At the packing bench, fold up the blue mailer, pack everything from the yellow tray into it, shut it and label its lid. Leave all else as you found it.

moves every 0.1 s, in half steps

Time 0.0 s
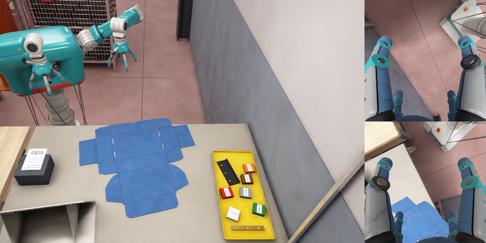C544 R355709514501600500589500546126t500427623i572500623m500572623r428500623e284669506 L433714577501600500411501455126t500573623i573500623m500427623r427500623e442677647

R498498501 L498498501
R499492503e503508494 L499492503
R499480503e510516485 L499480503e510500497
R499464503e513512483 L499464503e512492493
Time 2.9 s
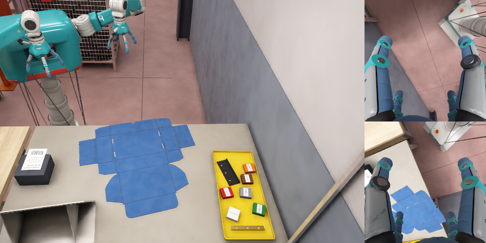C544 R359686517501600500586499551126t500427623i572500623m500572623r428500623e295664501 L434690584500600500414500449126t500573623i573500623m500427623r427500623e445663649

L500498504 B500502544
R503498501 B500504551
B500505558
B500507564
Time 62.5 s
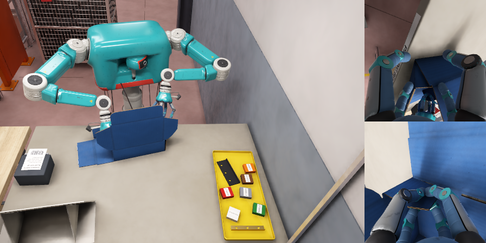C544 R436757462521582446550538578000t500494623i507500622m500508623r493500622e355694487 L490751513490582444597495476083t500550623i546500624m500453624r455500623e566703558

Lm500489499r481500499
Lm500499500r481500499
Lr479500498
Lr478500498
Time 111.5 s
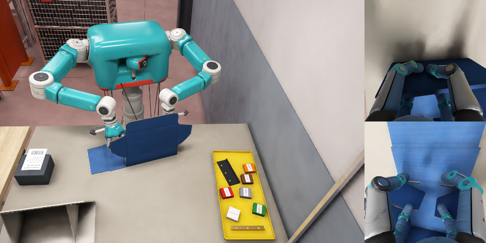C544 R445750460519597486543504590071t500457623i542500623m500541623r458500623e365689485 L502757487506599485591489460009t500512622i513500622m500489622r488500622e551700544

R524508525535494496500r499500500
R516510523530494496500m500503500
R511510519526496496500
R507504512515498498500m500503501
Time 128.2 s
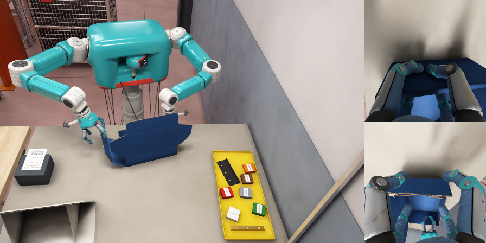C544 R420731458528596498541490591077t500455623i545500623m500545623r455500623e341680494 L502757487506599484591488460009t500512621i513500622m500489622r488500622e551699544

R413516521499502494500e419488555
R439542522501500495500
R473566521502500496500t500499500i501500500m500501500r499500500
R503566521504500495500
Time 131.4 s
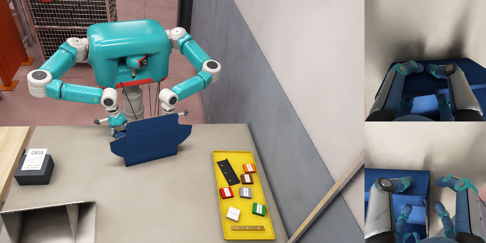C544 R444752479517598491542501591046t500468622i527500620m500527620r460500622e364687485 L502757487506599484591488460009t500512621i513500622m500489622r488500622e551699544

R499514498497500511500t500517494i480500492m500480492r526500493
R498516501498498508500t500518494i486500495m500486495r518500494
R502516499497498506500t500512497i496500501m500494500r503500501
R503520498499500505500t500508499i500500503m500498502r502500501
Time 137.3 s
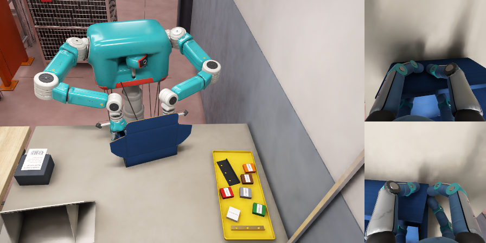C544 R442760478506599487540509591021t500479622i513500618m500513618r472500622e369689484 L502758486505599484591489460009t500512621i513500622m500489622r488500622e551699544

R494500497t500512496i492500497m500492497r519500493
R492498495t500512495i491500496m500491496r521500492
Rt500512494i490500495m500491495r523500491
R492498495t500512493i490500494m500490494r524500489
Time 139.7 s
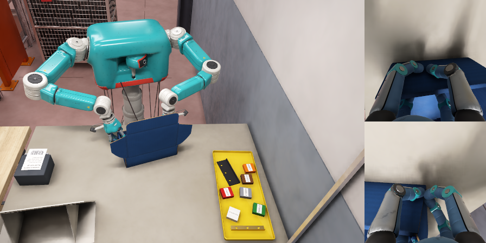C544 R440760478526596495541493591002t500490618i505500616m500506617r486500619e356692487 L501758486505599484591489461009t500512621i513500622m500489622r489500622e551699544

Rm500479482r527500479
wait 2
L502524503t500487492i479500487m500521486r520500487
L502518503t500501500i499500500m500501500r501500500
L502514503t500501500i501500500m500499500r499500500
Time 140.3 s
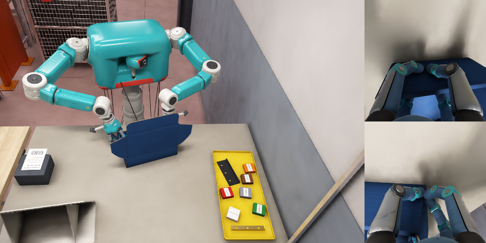C544 R440760477527596496541493591002t500490618i505500616m500506617r486500619e356692487 L501758486506599485591489461012t500514622i514500622m500488623r488500622e551699544

Rt500516489r528501478 L502508503
L502502503t500501500i502500500m500499500r499500500
L502494503t500500499i501500500
L501482502t500510500i510500500m500488500r489500500
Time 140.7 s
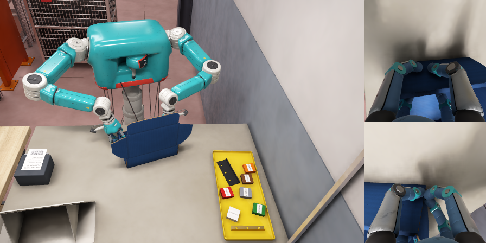C544 R440760477527596496541493591002t500490618i505500616m500506617r486500619e356692487 L502757487506599486591489461015t500515622i516500622m500486623r486500622e551699544

L500468500t500507501i507500501m500491500r492500500
L500462500t500513501i511500501m500484500r486500500
Rt500514491i482500486m500482485r525501481 L497458499499500503500t500505501i505500501m500492501r494500501
Rt500508495i488500492m500488491r518501487 L490446494501500509500t500503500i504500500m500496500r496500500
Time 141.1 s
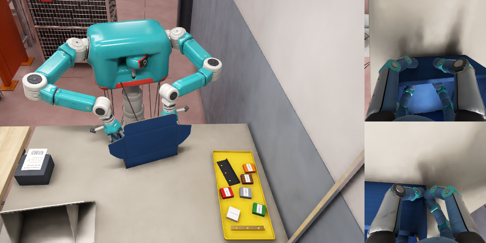C544 R440760477527596496541493591002t500490618i505500616m500506617r486500619e356692487 L502749486504599485591490461040t500527623i525500623m500472623r474500623e551695544

Rr519501487 L478440490501502513500i499500500m500501500r501500500
Rr519501487 L454452476500502519500t500496499i493500498m500507498r506500498
Rr519501487 L428468461498500524500t500499500i499500500m500503500r501500500
Rr519501486 L415484455496500525500t500495499i492500498m500508498r507500498
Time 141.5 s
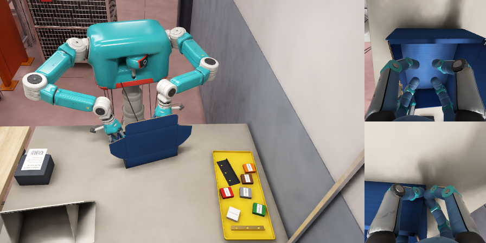C544 R440760477527596496541493591003t500490618i505500616m500506617r485500619e356692487 L489740479489598485592504460034t500524622i522500622m500476622r477500622e546692541

Rr519501486 L411492452495502524500t500499501i501500501m500500501r500500501
Rr519501486 L411494452495502524500t500496499i493500498m500506498r506500498
Rr519501486 L412496454495502524500t500500501i503500501m500498501r498500501
Rr519502486 L419504457494500522500t500498499i497500499m500504499r503500499
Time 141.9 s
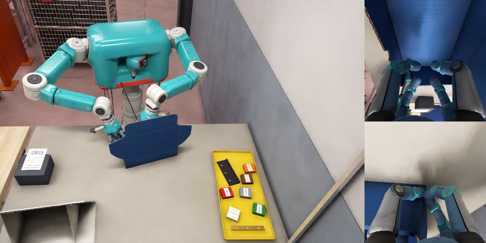C544 R440760477527596496541493591003t500490618i505500616m500506617r485500619e356692487 L470739469471594483589519459029t500522622i520500622m500479622r480500622e531695535

Rt500508496r519502487 L428510461495500519500t500502501i502500501m500498501r497500501
Rr519502487 L437514465495500515500t500498499i496500499m500504499r503500499
Rr519502486 L444520468494500513500t500502501i502500501m500498501r498500501
Rr519502486 L451522473495500512500t500497499i496500499m500504499r504500499
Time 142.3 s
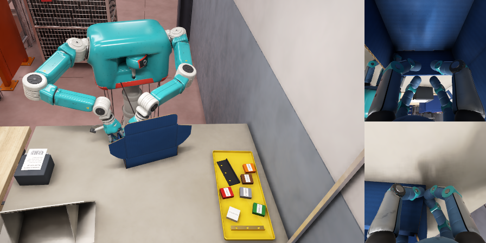C544 R440760477527596496541493591003t500490619i506500616m500506617r485500619e356692487 L456744461461590480586528458028t500522622i519500622m500480622r480500622e518698532

Rr519502486 L459518478496500509500t500502501i503500501m500498501r497500501
Rr519502486 L474508487t500497499i496500499m500504499r504500499
Rr519502486 Lt500501501i504500501m500497501r498500501
Rr519502486 Li503500501r498500501
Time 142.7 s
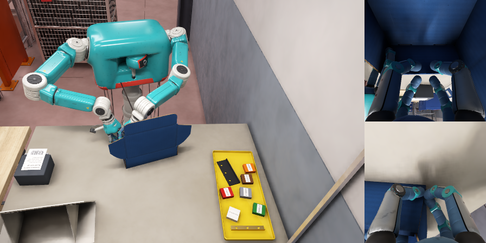C544 R440760477527596496541493591003t500490619i506500616m500506617r485500619e356692487 L452746458458589479585530457026t500521623i519500622m500481622r480500622e510699532

Rr519502486
Rt500506497i490500494m500490494r517502489
Rt500503499i494500497m500494497r513502492 L497502499
Rt500501500i497500499m500497498r510502494 L495504499
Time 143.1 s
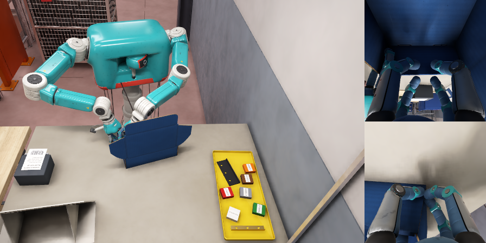C544 R440760477527596496541493591004t500489619i506500617m500506617r485500619e356692487 L452746458459589479585530457029t500522623i521500623m500479623r478500623e510699532

Rt500500501i499500500m500499499r508502495 L494506501
Rt500499501i501500500m500500499r506503496 L497506502
Ri501500500m500501500r505503496 L499504503
Rt500496502i506500503m500505503r500502500
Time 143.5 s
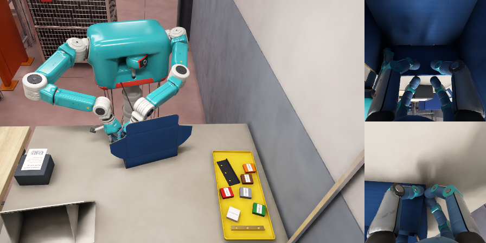C544 R440760477527596496541492591008t500488620i508500618m500508618r485500619e355692487 L451747458458588479585530457029t500522623i521500623m500479622r478500623e509700532

Rt500496502m500505503r499502500 L499504503500500500500m500499501
Rm500505502r499502500
Rt500502500i500500501m500500501r500500501
Rm500499500
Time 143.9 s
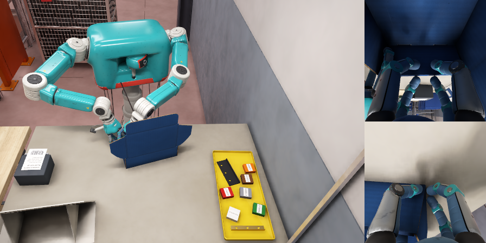C544 R440760477527596496541492591014t500485622i512500621m500513621r483500620e355692487 L451747458458588479585531457029t500522623i521500623m500479622r478500623e510700532

Lm500499502
R499496503t500502500i498500500m500498500r502500500
hold
R499496503t500503499
Ri498500499m500498499r503500499
R499498503 Lm500498501
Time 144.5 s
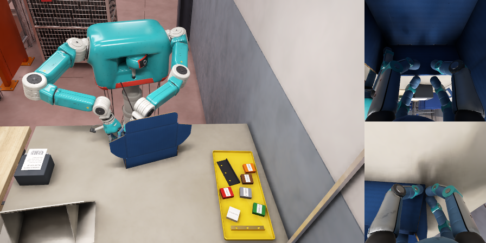C544 R440760477527596496541492591010t500486622i509500620m500510620r483500621e355692487 L451747458457588479585531457029t500522623i521500623m500479623r478500623e510700532

Rt500503499m500499500
Rt500507497i495500498m500495498r508500497 L501492502
Rt500511495i489500494m500489494r514500493 L505470504
Rt500511494i488500493m500488493r515500492 L512454521501500495500t500508500i509500500m500490500r491500500
Rt500511494i488500492m500488492r516500491 L530456550502500485500t500510500i510500500r490500500
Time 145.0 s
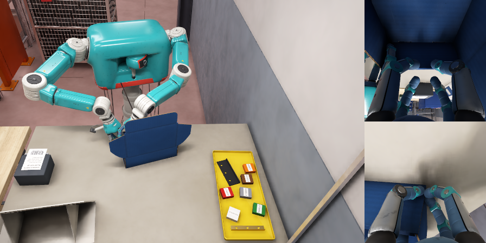C544 R440760477527596496541492591004t500489621i506500619m500507619r485500621e355692487 L453742459459589479586529458034t500523623i523500623m500476624r477500623e513697532

Rt500513492i485500490m500485490r520500488 L543466572505500476500i509500500
Rt500516489i482500486m500482486r523500484 L551474586505500474500
R496496500500502500500t500516490r523500485 L552476592506500471500
R487496501500508500500 L551480593505500469500
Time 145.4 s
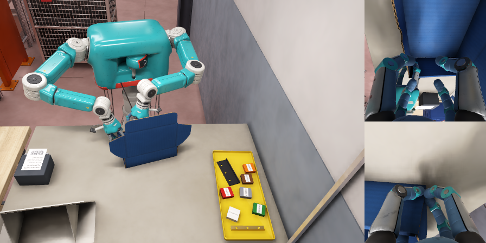C544 R440760477527596496541492591004t500489621i506500619m500506619r486500620e355692487 L463736477477596482590514458050t500532623i531500623m500468624r469500623e530692534

R480496502499514498500t500517489i480500485m500480485r524501483 L551478593505500469500
R478498502499518498500t500519487i477500482m500477482r527501480 L551480593508500470500
R475498501500518500500t500518488i479500483m500478483r526501481 L547482584507500473500e530480512
R475496501500518500500t500516489i481500485m500480485r524501483 L539484570505502476500
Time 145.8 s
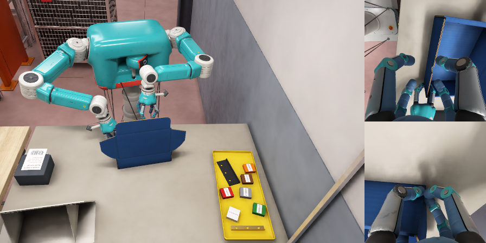C544 R435760477526596492552493585003t500490621i505500618m500506619r486500620e351692489 L475732496498599485591496459050t500532623i532500623m500468624r468500623e539686538

R475496501500518500500t500515490i482500486m500482486r523501484 L526488547504502484500
R475496501500518500500t500516489i481500485m500481485r525501483e479488508 L512492523
R474498499500518500500t500515490i482500486m500482486r524501484
R477498500499518498500t500516489i481500485m500481485r525501483
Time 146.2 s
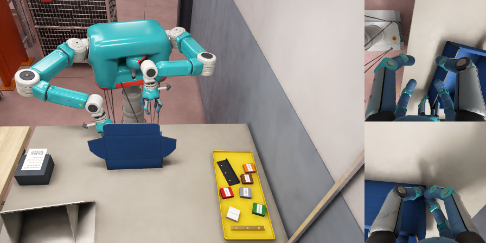C544 R430760477525596489563493577003t500490621i506500618m500506619r485500620e347690490 L478731502505599487590490458050t500532623i532500623m500468624r468500623e542684539

R475498501499520498500t500515491i482500487m500482487r523501485
R475496501500518500500t500516490i481500486m500481485r525501483
R475496501500518500500t500515491i482500487m500482487r523501484
R475498501500518500500r523501484
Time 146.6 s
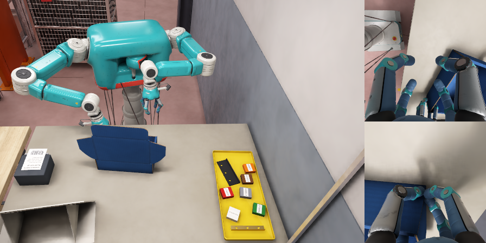C544 R424760476523596485574493567003t500490621i506500618m500506619r485500620e342689492 L478731502505599487590490458050t500532623i532500623m500468624r468500623e542684539

R473498502500518500500t500516490i481500486m500481485r525502483
R475496501500518500500t500515490i482500487m500482486r523502484
R475496501499518498500t500516489i481500485m500481484r525502482
R475498501499518498500t499514491i482500487m500482487r523502484
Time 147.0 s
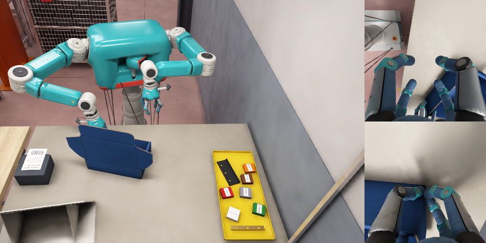C544 R419760476521596482582493557003t500490621i506500618m500506619r485500620e338689495 L478731502505599487590490458050t500532623i532500623m500468624r468500623e541684539

R475498501500520500500r524502484
R475496501500520500500r524502484
R478496502500516500500r524502484
R479496501500514500500t499514491r524502484
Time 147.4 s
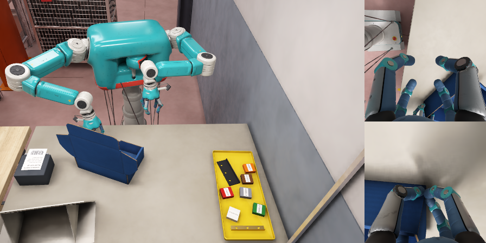C544 R413760476518596480589493545003t500490621i506500618m500506619r485500621e335688497 L478731502505599487590490458050t500532623i532500623m500468624r468500623e541684539

R486498499499512498500t499514491r524502484
R494498501t499514491r524502484
Rt499514491r524502484
Rt499514491r524502484
Rt499514491r524503484
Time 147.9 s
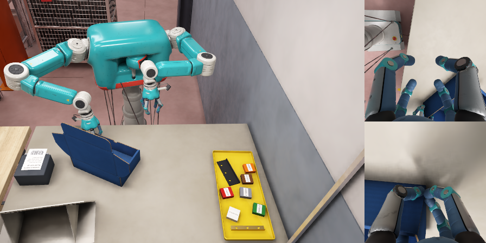C544 R412760476518596479591492540003t500490621i506500618m500506619r485500621e333688498 L478731502505599487590490458050t500532623i532500623m500468624r468500623e541684539

Rt500507496i491500494m500491494r513501493
R500496500t500499500i499500500m500499500r501500500
Rt500498500i501500500m500501500r499500500
Rt500498500i502500500m500503500r497500500
Rt500497500i503500500m500503500r497500500
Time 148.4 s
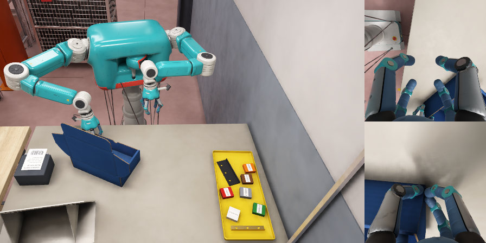C544 R412760476518596478591492540009t500486622i508500619m500509620r483500621e333688498 L478731502505599487590490458050t500532623i532500623m500468624r468500623e541684539

Rt500493500i509500501m500509501r493500500
Rt500491501i511500503m500511503r491500501
Ri511500503m500511503
Ri508500502r498500501
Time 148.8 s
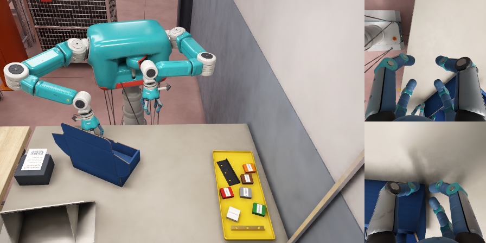C544 R412760476518596478591492540028t500478623i519500622m500519622r474500622e333688498 L478731502505599487590490458050t500532623i532500623m500468624r468500623e541684539

Ri505500501m500505501r502500501
Ri503500501
R500496500
hold
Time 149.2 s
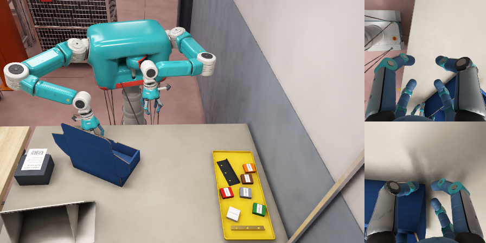C544 R412760475518596478591492540033t500477623i522500623m500523623r477500623e333688498 L478731502505599487590490458050t500532623i532500623m500468624r468500623e541684539

R500494500
R501488502t500499500i502500500m500502500r499500500
R501476502
R501462502t500497500i503500500m500503500r497500500
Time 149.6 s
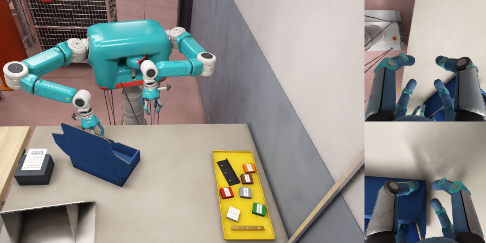C544 R412757475518596478591492540035t500476623i524500623m500524623r476500623e333687498 L478731502505599487590490458050t500532623i532500623m500468624r468500623e541684539

R500448500
R499436503
R498422508501498502500
R482422520500492504500
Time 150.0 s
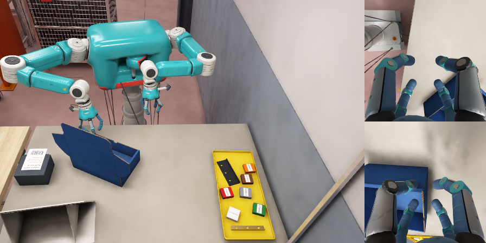C544 R411742476517596479591493541039t500474623i526500623m500526623r474500623e332680499 L478731502505599487590490458050t500532623i532500623m500468624r468500623e541684539

R456436535501480509500
R435450548503472512500i501500500
R425458554504468514500
R423462555505466516500
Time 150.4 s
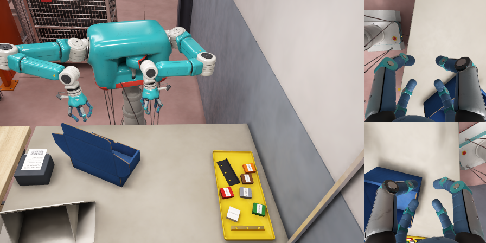C544 R397732487512598483580500560039t500474623i526500623m500526623r474500623e322672510 L478731502505599487590490458050t500532623i532500623m500468624r468500623e541684539

R423464555503466517500
R431466548502470515500
R445472540503476512500
R464482526502484508500
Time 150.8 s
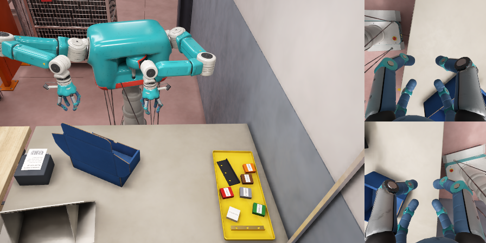C544 R383726496505599486566507575039t500474623i527500623m500526623r474500623e312666526 L478731503505599487590490458050t500532623i532500623m500468624r468500623e541684539

R484492512
hold
R500498500
hold
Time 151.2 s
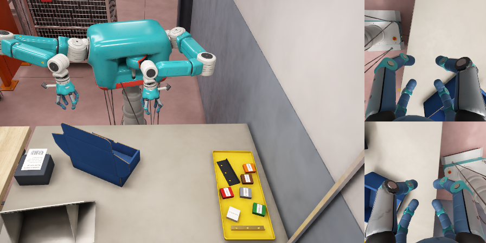C544 R382725497505599487565507576039t500474623i527500623m500526623r474500623e311665528 L478731502505599487590490458050t500532623i532500623m500468624r468500623e541684539

B500500503
B500500510
B500500522
B500500534
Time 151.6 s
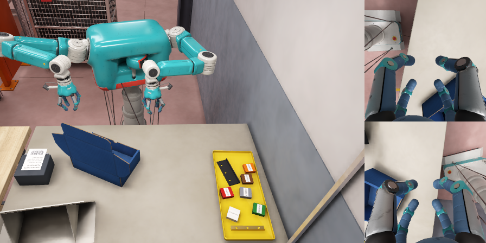C544 R386725494505599487562507578039t500474623i527500623m500526623r474500623e313665525 L482731504505599487592490461050t500532623i532500623m500468624r468500623e543684541

R501496502 L501498502500498500500 B500501543
R502498499 B500502552
L503498501 B500503561
B500505567
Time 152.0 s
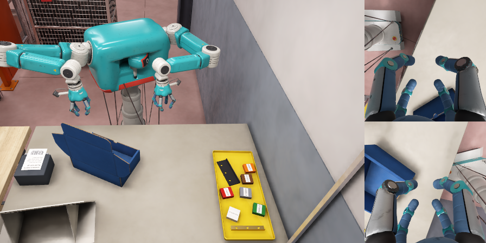C544 R402725486507599488548507587039t500474623i527500623m500526623r474500623e324665506 L495731512507599488597490478050t500532623i532500623m500468624r468500623e549684557

R501498502500498500500 B501507571
R502498499 B501509576
B500511577
B500513576
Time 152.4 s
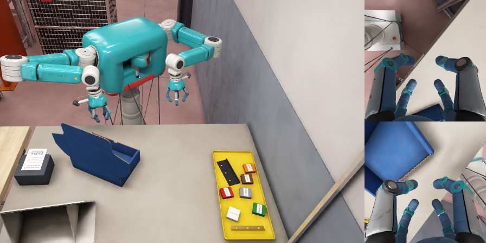C544 R426725479510599490526507596039t500474623i527500623m500526623r474500623e345666481 L511731525510599490600490500050t500532623i532500623m500468624r468500623e553684581

B501516575
R501498502 B502519571
B502520565
L498498501 B502522557
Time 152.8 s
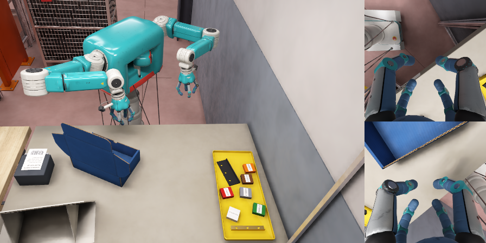C544 R452725477512599493504507600039t500474623i527500623m500526623r474500623e373666461 L524731541512599493597490523050t500532623i532500623m500468624r468500623e552684606

B501525545
B500527535
B500528532
R497496502 B500529524
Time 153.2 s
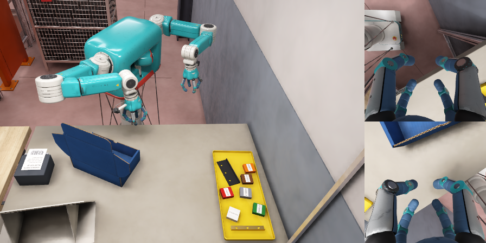C544 R464725478513599494493507600039t500474623i527500623m500526623r474500623e391666452 L529731549512599494594490533050t500532623i532500623m500468624r468500623e550684618

L502498499 B499530512
R497498499500502500500 B500531503
B502531495
R498498501 L500498500 B506531477
